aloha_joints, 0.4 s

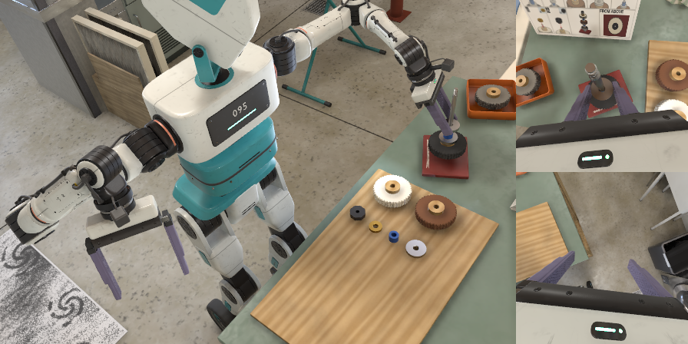R joints 146 81 -102 112 98 -115 54, 367 -443 340, 31 -14 -94, -42 -91 0, 128. L joints 87 89 -84 116 69 -73 50, 472 476 141, 47 17 -87, 34 -94 0, 50. Torso joints 382. Camera 982 -548 1166, -57 39 -72, 68 72 -15
[1.520, 1.553, -1.458, 2.028, 1.204, -1.278, 0.873, 0.39, 2.540, 1.412, -1.775, 1.961, 1.709, -2.010, 0.946, 1.00, 0.382]

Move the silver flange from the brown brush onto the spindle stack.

[1.493, 1.552, -1.475, 2.031, 1.178, -1.242, 0.893, 0.34, 2.540, 1.413, -1.775, 1.961, 1.709, -2.011, 0.946, 1.00, 0.382]
